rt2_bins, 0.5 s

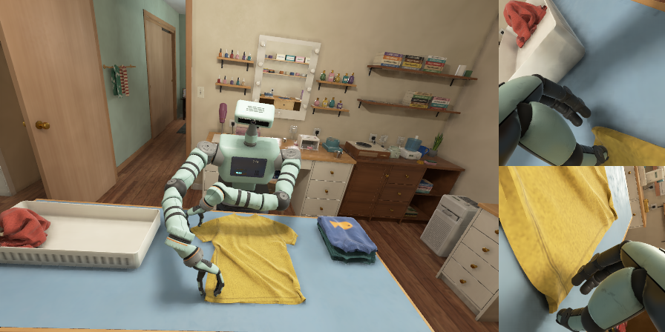R 724 -152 834, 42 3 -91, -7 100 0, 28, tips 12 19 105, 18 60 106, 3 60 106. L 399 -249 835, 0 0 -100, -7 100 0, 34, tips 12 -16 104, 18 -63 105, 3 -63 105. Base. Camera 1224 -138 1514, -91 12 -41, 8 99 11

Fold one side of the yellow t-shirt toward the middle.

0 127 128 111 128 128 128 165 128 128 128 128 128 128 128 128 128 127 128 109 128 128 128 146 128 128 128 128 128 128 128 128 128 128 128 128
